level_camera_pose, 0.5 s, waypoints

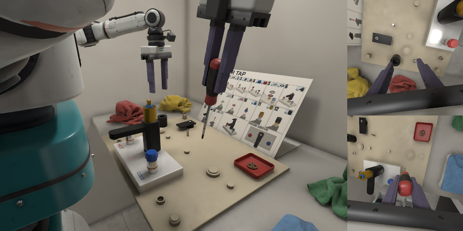R 85 80 390, -11 98 18, 52 21 -83, 29. L -66 170 752, 0 100 0, -62 0 -79, 64. Base. Camera 382, -1 36 93, 100 2 0
R521520347489598518552521417029 L484542438500600500438500421064 B500500500

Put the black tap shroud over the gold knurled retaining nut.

R521520347489598518552521417000 L484555449500600500491500400064
